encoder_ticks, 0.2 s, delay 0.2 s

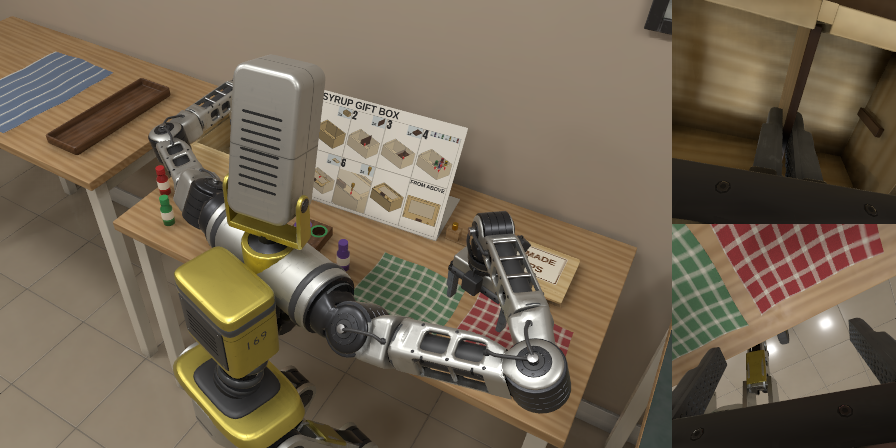R joints 138 71 -121 128 -70 93 -126, 320 -278 191, 0 0 -100, 0 -100 0, 110. L joints 61 77 -53 70 81 -96 7, 409 572 88, 0 0 -100, 29 -96 0, 5. Torso joints 349. Base. Camera -434 -689 1150, 50 54 -67, 73 -68 0
3616,2854,666,3507,1251,3101,611,110,2742,2919,1441,2844,2971,959,2133,5,349,0,0,2048

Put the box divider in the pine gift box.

3616,2854,666,3507,1251,3101,611,110,2726,2919,1437,2843,2975,979,2134,0,349,0,0,2048
